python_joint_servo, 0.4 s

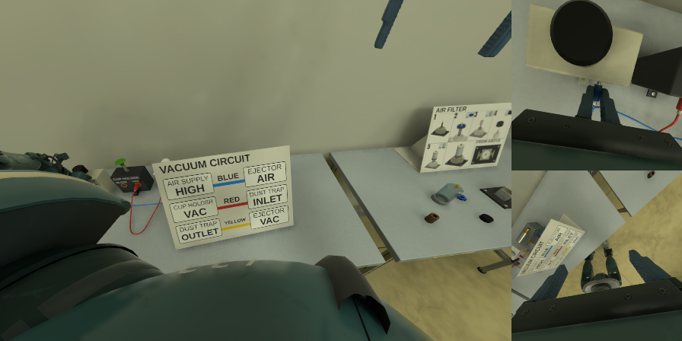R joints 147 8 -126 64 -31 100 -138, 448 -72 563, 0 0 -100, 0 -100 0, 110. L joints 66 84 -135 36 -10 44 -50, 216 801 59, 25 12 -96, 49 -87 1, 13. Torso joints 494. Base. Head 24 46. Camera 100 30 604, 64 28 -71, 40 -92 0
right.servo_j([2.570, 0.145, -2.193, 1.119, -0.544, 1.740, -2.408])
right.gripper.move(0.110)
left.servo_j([1.157, 1.468, -2.365, 0.632, -0.183, 0.762, -0.877])
left.gripper.move(0.013)
torso.move(0.494)
base.move(0.000, 0.000, 0.000)
head.move(0.415, 0.799)

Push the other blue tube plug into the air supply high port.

right.servo_j([2.564, 0.141, -2.194, 1.111, -0.545, 1.741, -2.410])
left.servo_j([1.135, 1.457, -2.336, 0.620, -0.150, 0.723, -0.889])
left.gripper.move(0.000)
base.move(0.000, 0.000, -0.001)
head.move(0.414, 0.797)
